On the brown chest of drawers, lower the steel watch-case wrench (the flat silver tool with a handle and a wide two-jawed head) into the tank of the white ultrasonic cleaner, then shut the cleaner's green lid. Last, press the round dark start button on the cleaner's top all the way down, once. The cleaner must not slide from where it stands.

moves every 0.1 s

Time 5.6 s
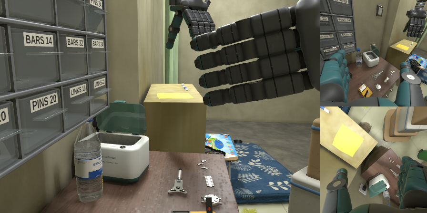C512 R526492501501600500562500421156t500404681i543593684m514593684r486593684l457593684e563411574 L537503365435524572572491568156t500597680i543407683m514407683r486407683l457407683e649491364

R504497504 L502498500
R507504497495500497500t500506500i500494500m500494500r500494500l500494500
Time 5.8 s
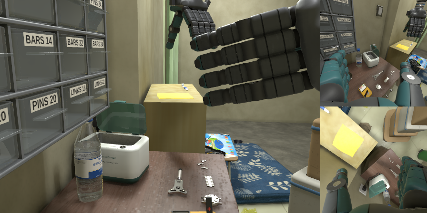C512 R526492501501600499562499421156t500404681i543593684m514593684r486593684l457593684e563411574 L537503365435524572572490568156t500597680i543407683m514407683r486407683l457407683e649491364

R511514487487499493500t500511500i500489500m500489500r500489500l500489500
R512521478479500491500t500511500i500489500m500489500r500489500l500489500
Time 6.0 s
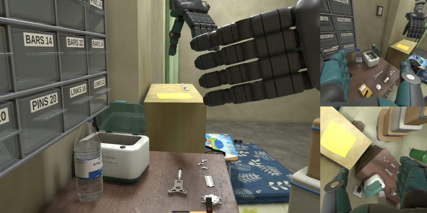C512 R528497496508599487562485423149t500411681i543585684m514585684r486585684l457585684e563412575 L537503365435525572572490568156t500597680i543407683m514407683r486407683l457407683e649491364

R510524472473503491500t500510499i500489500m500489500r500489500l500489500
R502523472470507493500t500509499i500489500m500489500r500489500l500489500
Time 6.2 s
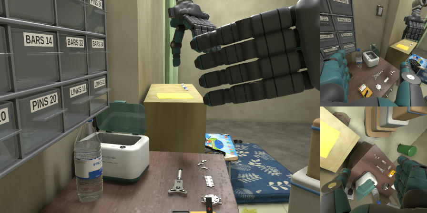C512 R530503489515593467557465426137t500416681i543579684m514579684r486579684l457579684e564414576 L537503365435525572572490568156t500597680i543407683m514407683r486407683l457407683e649491364

R491521478470512496500t500510499i500489499m500489499r500489499l500489499
R481519489473516500500t500510499i500490499m500490499r500490499l500490499 L502498501
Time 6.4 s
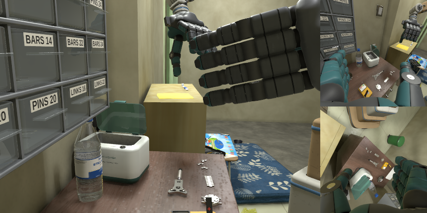C512 R526508484513583446549447430125t500422681i543572684m514572684r486572684l457572684e566421580 L537503365435525572572490568156t500597680i543407683m514407683r486407683l457407683e649491364

R476517500478518504500t500510500i500489500m500489500r500489500l500489500
R481511506487514504500t500511500i500488500m500488500r500488500l500488500
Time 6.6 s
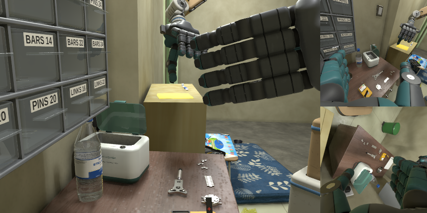C512 R520512484503575434541438433114t500427681i543566684m514566684r486566684l457566684e569425583 L537503365435525572572490568156t500597680i543407683m514407683r486407683l457407683e649491364

R492503505495507502500t500511500i500487500m500487500r500487500l500487500
R500497501t500511500i500488500m500488500r500488500l500488500
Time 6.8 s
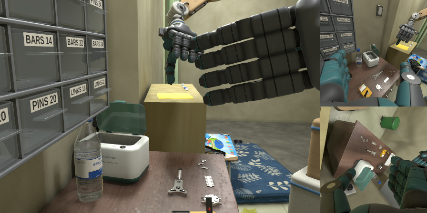C512 R519512484501573432539437433100t500433681i543558683m514558683r486558683l457558683e571428584 L537503365435525572572490568156t500597680i543407683m514407683r486407683l457407683e649491364

Rt500511500i500488500m500488500r500488500l500488500
R503496501500500501500t500511500i500488500m500488500r500488500l500488500
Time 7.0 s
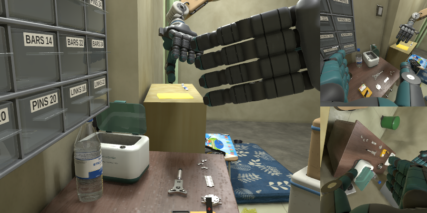C512 R519512484500573432539437433088t500438681i543552684m514552684r486552684l457552684e571428584 L537503365435524572572490568156t500597680i543407683m514407683r486407683l457407683e649491364

Rt500511500i500488500m500488500r500488500l500488500
Rt500511500i500488500m500488500r500488500l500488500
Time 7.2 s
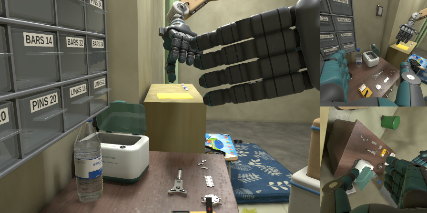C512 R519512484500573432540437433075t500443681i543545684m514545684r486545684l457545684e571427584 L537503365435525572572490568156t500597680i543407683m514407683r486407683l457407683e649491364

Rt500511500i500488500m500488500r500488500l500488500
Rt500512500i500488500m500488500r500488500l500488500
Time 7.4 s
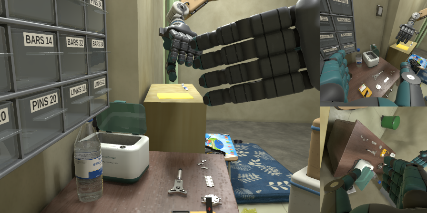C512 R519512484500573432540437433063t500449681i543538684m514538684r486538684l457538684e571427584 L537503365435525572572490568156t500597680i543407683m514407683r486407683l457407683e649491364

R503495498498501500500t500512500i500488500m500488500r500488500l500488500
R504491490493502501500t500512500i500495500m500495500r500495500l500495500
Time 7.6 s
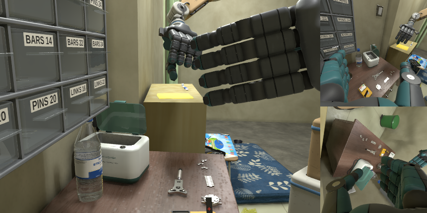C512 R519512482499571430539436434050t500455681i543531684m514531684r486531684l457531684e571428584 L537503365435525572572490568156t500597680i543407683m514407683r486407683l457407683e649491364

R504487483488504501500t500512500i500495500m500495500r500495500l500495500
R502482478485507501500t500513500i500496500m500496500r500496500l500496500
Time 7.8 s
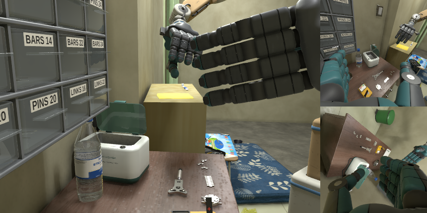C512 R519509478496564423537429439042t500461681i543529684m514529684r486529684l457529684e572430585 L537503365435525572572490568156t500597680i543407683m514407683r486407683l457407683e649491364

R499478474481510501500t500502499i500498500m500498500r500498500l500498500
R495475475479513501500t500509497i500494499m500494499r500494499l500494499
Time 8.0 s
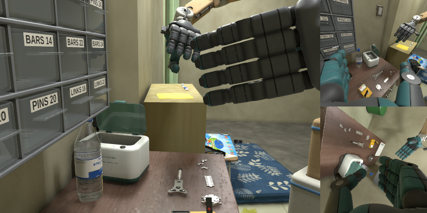C512 R518504471489552415532421448037t500465681i543527684m514527684r486527684l457527684e574435586 L537503365435525572572490568156t500597680i543407683m514407683r486407683l457407683e649491364

R491473479478516500500t500504500i500499500m500499500r500499500l500499500
R487475485478520499500t500507498i500497499m500497499r500497499l500497499
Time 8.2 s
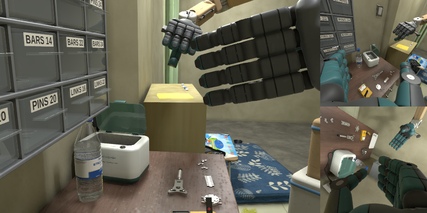C512 R514499466478538410525413457032t500468680i543525683m514525683r486525683l457525683e576441587 L537503365435525572572490568156t500597680i543407683m514407683r486407683l457407683e649491364

R484480492480523498500t500515496i500495498m500495498r500495498l500495498
R484487501483525495500t500502500i500501500m500501500r500501500l500501500
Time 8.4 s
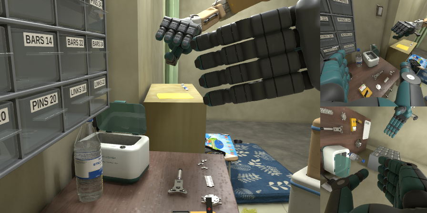C512 R510495465463527411516407466024t500473678i543523682m514523682r486523682l457523682e580449588 L537503365435525572572490568156t500597680i543407683m514407683r486407683l457407683e649491364

R486497509486526491500t500503500i500499500m500499500r500499500l500499500
R490509514490525488500t500496502i500504501m500504501r500504501l500504501
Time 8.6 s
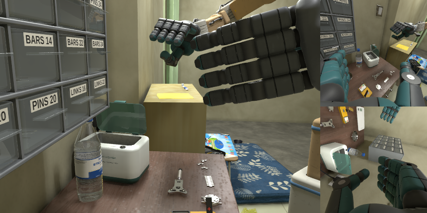C512 R506496467448522418502404473024t500474679i543524683m514524683r486524683l457524683e585458588 L537503365435525572572490568156t500597680i543407683m514407683r486407683l457407683e649491364

R498519515494523486500
R508526514498519483500
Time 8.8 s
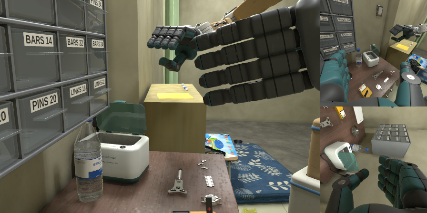C512 R505502470438526426486404477028t500472680i543526683m514526683r486526683l457526683e591467587 L537503365435525572572490568156t500597680i543407683m514407683r486407683l457407683e649491364

R516530510501514481500t500498501
R523531506502510481500
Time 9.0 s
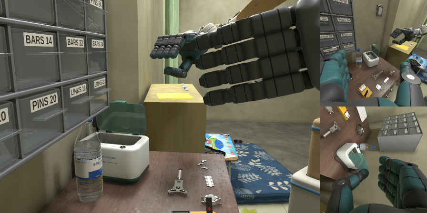C512 R509509471435536433470407479029t500471680i543526683m514526683r486526683l457526683e596473586 L537503365435525572572490568156t500597680i543407683m514407683r486407683l457407683e649491364

R527529501502506482500
R529524498502503483500
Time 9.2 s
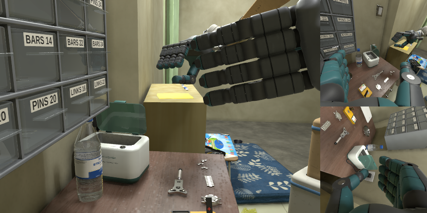C512 R515516471438545436457412479030t500471680i543526683m514526683r486526683l457526683e601479584 L537503365435525572572490568156t500597680i543407683m514407683r486407683l457407683e649491364

R527519497502500486500
R522513497502499489500
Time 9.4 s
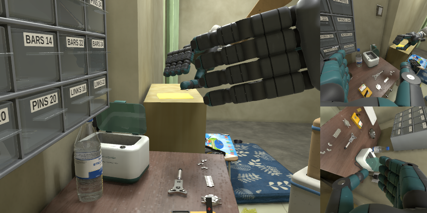C512 R520520471442552437449417478030t500471680i543526683m514526683r486526683l457526683e604482582 L537503365435525572572490568156t500597680i543407683m514407683r486407683l457407683e649491364

R515507497501499493500
R507502498500499496500
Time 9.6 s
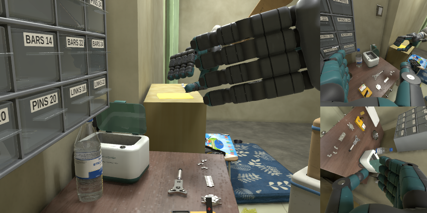C512 R523522470445554437446419478030t500471680i543526683m514526683r486526683l457526683e606484582 L537503365435525572572490568156t500597680i543407683m514407683r486407683l457407683e649491364

hold
hold
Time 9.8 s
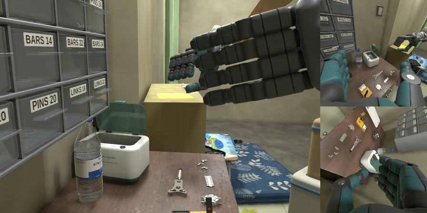C512 R523522470446555436445420477030t500471680i543526683m514526683r486526683l457526683e605483582 L537503365435525572572490568156t500597680i543407683m514407683r486407683l457407683e649491364

hold
hold
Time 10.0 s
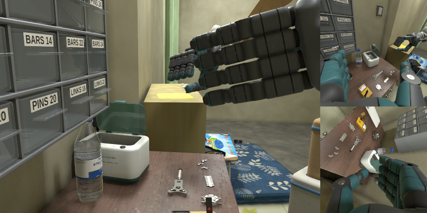C512 R523522470446555436445420477030t500471680i543526683m514526683r486526683l457526683e605483582 L537503365435525572572490568156t500597680i543407683m514407683r486407683l457407683e649491364

R502497501
R503496501
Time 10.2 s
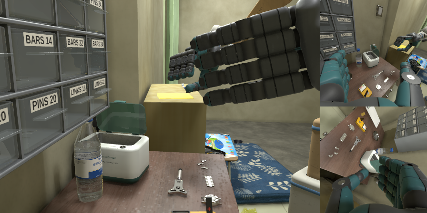C512 R523522470446555436445420477030t500471680i543526683m514526683r486526683l457526683e604482582 L537503365435525572572490568156t500597680i543407683m514407683r486407683l457407683e649491364

R503496500
R502497500
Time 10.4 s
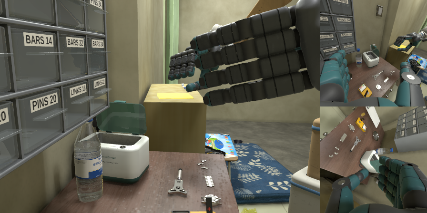C512 R523521470446555436445420477030t500471680i543526683m514526683r486526683l457526683e604482582 L537503365435525572572490568156t500597680i543407683m514407683r486407683l457407683e649491364

hold
hold
R501504496501503498500
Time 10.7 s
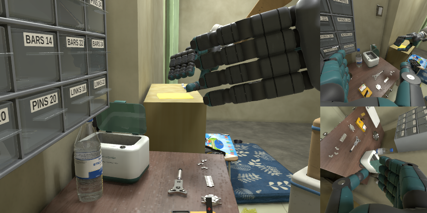C512 R523522470446555437445420477030t500471680i543526683m514526683r486526683l457526683e604482582 L537503365435525572572490568156t500597680i543407683m514407683r486407683l457407683e649491364

R501511490503506494500
R502516482503508490500
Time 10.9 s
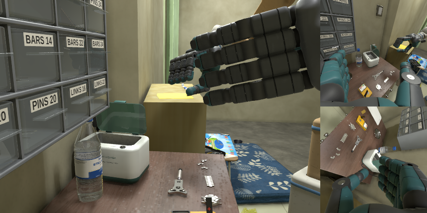C512 R523525467446560441439424479030t500471680i543526683m514526683r486526683l457526683e607490576 L537503365435525572572490568156t500597680i543407683m514407683r486407683l457407683e649491364

R503520477504509487500
R503524474505509485500
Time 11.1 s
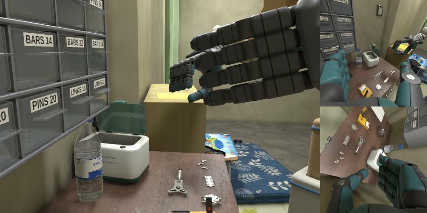C512 R523531462448567447430431481030t500471680i543526683m514526683r486526683l457526683e609502564 L537503365435525572572490568156t500597680i543407683m514407683r486407683l457407683e649491364

R502525473506510483500
R502526473506511482500
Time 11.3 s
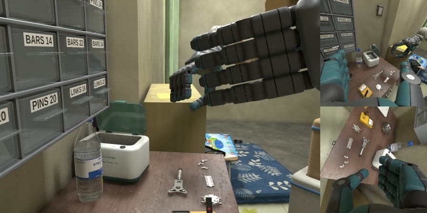C512 R523537456454576454420442485030t500471680i543526683m514526683r486526683l457526683e609511548 L537503365435525572572490568156t500597680i543407683m514407683r486407683l457407683e649491364

R501526474507512483500
R500527475508512483500
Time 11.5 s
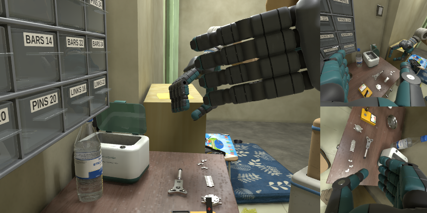C512 R523543450460583462412453489030t500471680i543526683m514526683r486526683l457526683e607516533 L537503365435525572572490568156t500597680i543407683m514407683r486407683l457407683e649491364

R499526474509512483500
R497527473509512484500
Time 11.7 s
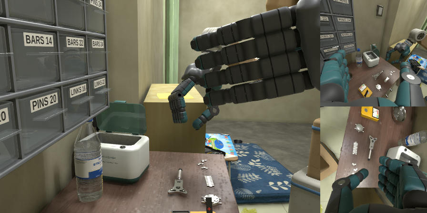C512 R523550445469590471406466495030t500471680i543526683m514526683r486526683l457526683e603518519 L537503365435525572572490569156t500597680i543407683m514407683r486407683l457407683e649491364

R496528472510512485500
R494529472511511487500
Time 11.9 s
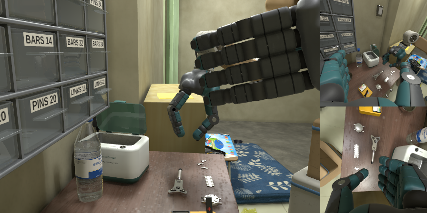C512 R521557438477596481403477502030t500471680i543526683m514526683r486526683l457526683e598518507 L537503364435525572572490569156t500597680i543407683m514407683r486407683l457407683e649491364

R491528472510510488500
R490527474509509489500
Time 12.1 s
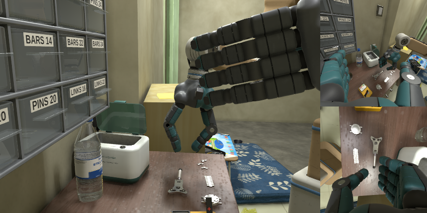C512 R519564432486598490401486507030t500471680i543526683m514526683r486526683l457526683e592515497 L537503364435525572572490569156t500597680i543407683m514407683r486407683l457407683e649491364

R489525478507508491500
R490523483505507493500
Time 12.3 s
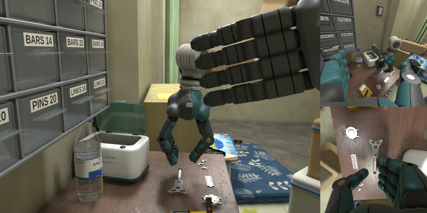C512 R517570427493600497401493513030t500471680i543526683m514526683r486526683l457526683e585510488 L537503364435525572572490569156t500597680i543407683m514407683r486407683l457407683e650491364

R491519488504507494500
R493513492502505495500
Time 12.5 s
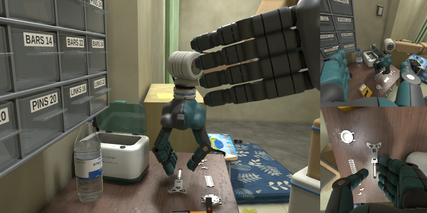C512 R515575424498600500402498517030t500471680i543526683m514526683r486526683l457526683e579506483 L537503364435525572572490568156t500597680i543407683m514407683r486407683l457407683e650492364

R495508496500504497500
R498503499
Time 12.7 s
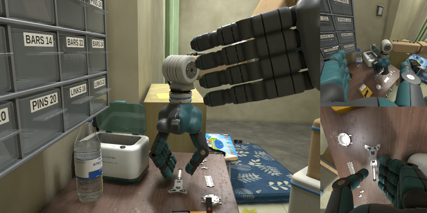C512 R514577423500600501402500520030t500471680i543526683m514526683r486526683l457526683e576503480 L537503364435524572572490568156t500597680i543407683m514407683r486407683l457407683e650492364

R500500501
hold
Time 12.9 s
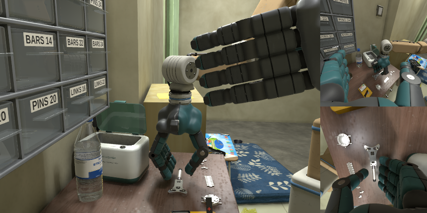C512 R514577424500600500402500520030t500471680i543526683m514526683r486526683l457526683e575503481 L538503365435524572572490568156t500597680i543407683m514407683r486407683l457407683e650492364

hold
hold
hold
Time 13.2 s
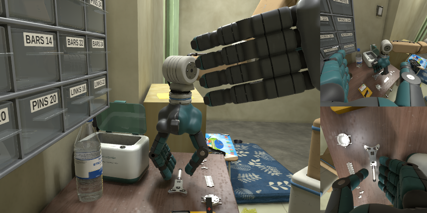C512 R514577423500600500402500520030t500471680i543526683m514526683r486526683l457526683e576503481 L537503364435524572572490568156t500597680i543407683m514407683r486407683l457407683e650491364

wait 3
R501499501
R500501499
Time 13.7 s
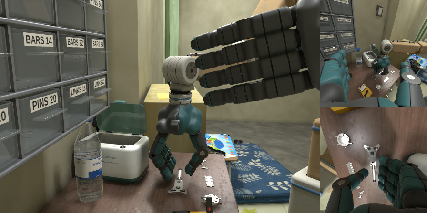C512 R514577424500600500402500520030t500471680i543526683m514526683r486526683l457526683e576503481 L538503364435524572572490568156t500597680i543407683m514407683r486407683l457407683e650491364

R499501497
R500501496
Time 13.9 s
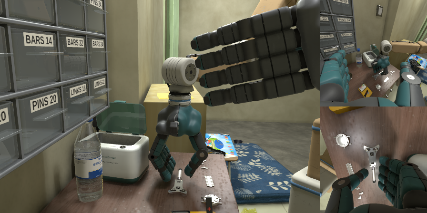C512 R513578423500600500402500520030t500471680i543526683m514526683r486526683l457526683e575503480 L538503364435524572572490568156t500597680i543407683m514407683r486407683l457407683e650491364

R500501497500499500500
R501502498
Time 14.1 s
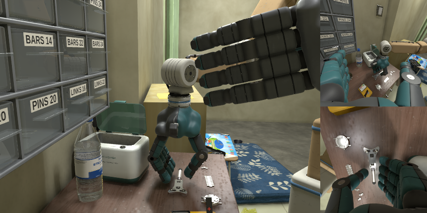C512 R513578422500600500402500519030t500471680i543526683m514526683r486526683l457526683e574502479 L537503364435524572572490568156t500597680i543407683m514407683r486407683l457407683e650491364

R501502499500500500500
R501502500
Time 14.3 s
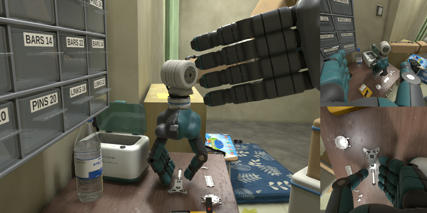C512 R513579422500600500402500519030t500471680i543526683m514526683r486526683l457526683e574501478 L538503364435524572572490568156t500597680i543407683m514407683r486407683l457407683e650491364

R501502500
R501502501
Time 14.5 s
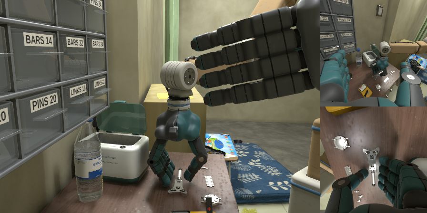C512 R513580421500600500402500519030t500471680i543526683m514526683r486526683l457526683e574501478 L538503364435524572572490568156t500597680i543407683m514407683r486407683l457407683e650491364

R501502501
R501503501
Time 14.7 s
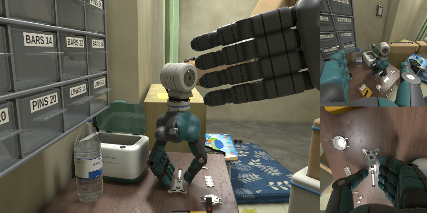C512 R513581421500600500402500519030t500471680i543526683m514526683r486526683l457526683e574501478 L538503364435524572572490568156t500597680i543407683m514407683r486407683l457407683e650491364

R502503501
R502498501
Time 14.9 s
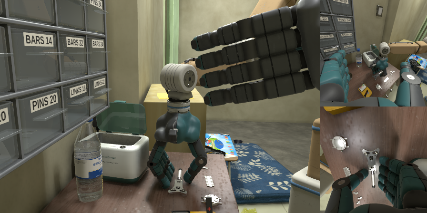C512 R513582421500600500402500519030t500471680i543526683m514526683r486526683l457526683e574501478 L538503365435524572572491568156t500597680i543407683m514407683r486407683l457407683e650491364

hold
R501498501
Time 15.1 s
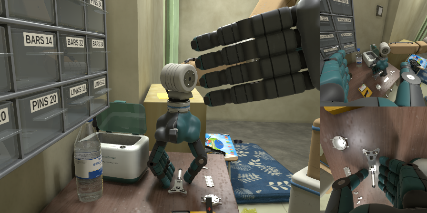C512 R513582421500600500402500519030t500471680i543526683m514526683r486526683l457526683e574501478 L537503364435524572572490568156t500597680i543407683m514407683r486407683l457407683e649491364

hold
hold
hold
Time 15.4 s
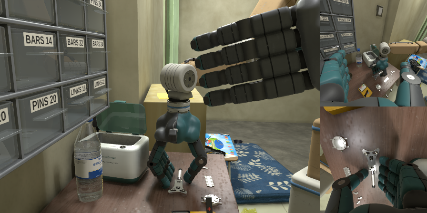C512 R513582421500600500402500519030t500471680i543526683m514526683r486526683l457526683e574501478 L537503364435524572572490568156t500597680i543407683m514407683r486407683l457407683e650491364

R504496502500502500500t500502500i500498500m500498500r500498500l500498500
R505495502500503500500t500505500i500496500m500496500r500496500l500496500
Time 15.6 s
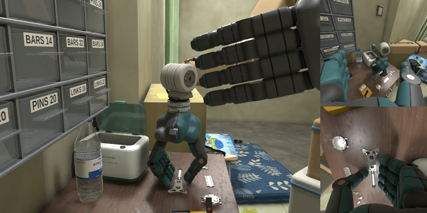C512 R513581422500600500402500521030t500471680i543526683m514526683r486526683l457526683e574501478 L537503364435524572572490568156t500597680i543407683m514407683r486407683l457407683e650491364

R504496502500502500500
Rt500505500i500496500m500496500r500496500l500496500
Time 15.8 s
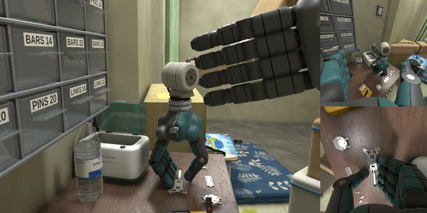C512 R514581422500600500402500522024t500473680i543523683m514523683r486523683l457523683e575502479 L538503364435524572572490568156t500597680i543407683m514407683r486407683l457407683e650491364

Rt500505500i500496500m500496500r500496500l500496500
Rt500505500i500496500m500496500r500496500l500496500
